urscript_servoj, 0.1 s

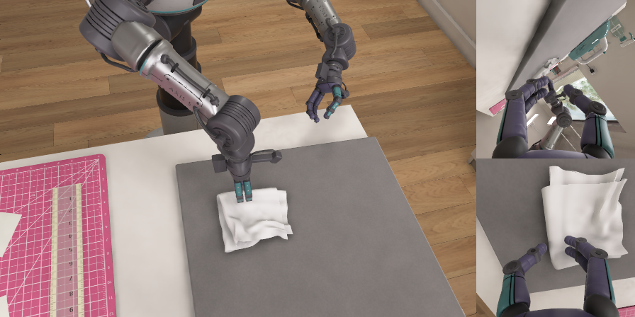R joints 125 42 22 69 -46 -58 52, 415 -347 896, 12 2 -99, 63 -78 6, 20, tips 0 -16 96, 8 16 96, -8 16 97. L joints 73 1 103 47 132 34 -24, 466 -133 921, 23 -93 -29, 74 -3 67, 18, tips 0 15 96, 8 -14 97, -8 -14 97. Torso joints 274. Camera 583 -679 1510, -28 51 -82, 85 52 3
servoj([2.1841, 0.7313, 0.3888, 1.2014, -0.7981, -1.0173, 0.9039]) # right
rq_move(193) # right
set_thumb([0.000, -0.016, 0.096]) # right
set_index([0.008, 0.016, 0.096]) # right
set_middle([-0.008, 0.016, 0.097]) # right
servoj([1.2715, 0.0149, 1.8044, 0.8125, 2.2990, 0.5996, -0.4106]) # left
rq_move(200) # left
set_thumb([0.000, 0.015, 0.096]) # left
set_index([0.008, -0.014, 0.097]) # left
set_middle([-0.008, -0.014, 0.097]) # left
set_torso([0.274])

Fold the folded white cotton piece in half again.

servoj([2.1445, 0.6784, 0.3898, 1.1464, -0.7990, -1.0646, 0.8777]) # right
rq_move(214) # right
set_thumb([0.000, -0.015, 0.096]) # right
set_index([0.008, 0.014, 0.096]) # right
set_middle([-0.008, 0.014, 0.097]) # right
set_thumb([0.000, 0.015, 0.097]) # left
